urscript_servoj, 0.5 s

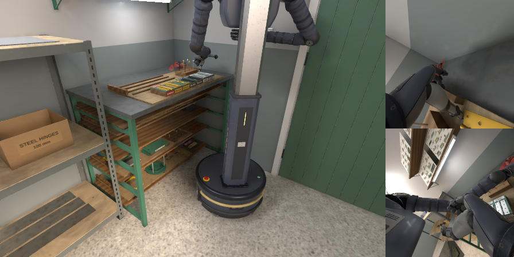R joints 6 45 -43 122 129 -50 3, 235 -7 1221, -75 66 9, 66 75 -1, 45, tips 15 17 124, 21 77 125, 4 77 125, -12 78 122, -27 80 109. L joints 22 8 -28 62 -31 -44 47, 638 205 899, 23 27 -93, -96 -7 -26, 72, tips 15 12 123, 15 -106 124, 6 -43 74, -9 -40 66, -22 -39 59. Torso joints 935. Base. Camera -1298 386 1314, 88 -6 -46, -7 -100 1
servoj([0.1077, 0.7875, -0.7539, 2.1343, 2.2584, -0.8690, 0.0523]) # right
rq_move(135) # right
set_thumb([0.015, 0.017, 0.124]) # right
set_index([0.021, 0.077, 0.125]) # right
set_middle([0.004, 0.077, 0.125]) # right
set_ring([-0.012, 0.078, 0.122]) # right
set_little([-0.027, 0.080, 0.109]) # right
servoj([0.3798, 0.1354, -0.4885, 1.0846, -0.5436, -0.7608, 0.8171]) # left
rq_move(63) # left
set_thumb([0.015, 0.012, 0.123]) # left
set_index([0.015, -0.106, 0.124]) # left
set_middle([0.006, -0.043, 0.074]) # left
set_ring([-0.009, -0.040, 0.066]) # left
set_little([-0.022, -0.039, 0.059]) # left
set_torso([0.935])
set_base([0.000, 0.000, 0.0000])

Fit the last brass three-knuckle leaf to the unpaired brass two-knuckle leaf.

servoj([0.1059, 0.7868, -0.7545, 2.1327, 2.2577, -0.8696, 0.0494]) # right
set_thumb([0.015, 0.016, 0.124]) # right
set_index([0.021, 0.078, 0.126]) # right
set_middle([0.004, 0.076, 0.125]) # right
set_ring([-0.012, 0.077, 0.122]) # right
servoj([0.3769, 0.1665, -0.5059, 1.1689, -0.4862, -0.8207, 0.7795]) # left
set_little([-0.021, -0.039, 0.059]) # left
set_torso([0.936])
set_base([0.000, 0.000, 0.0004])
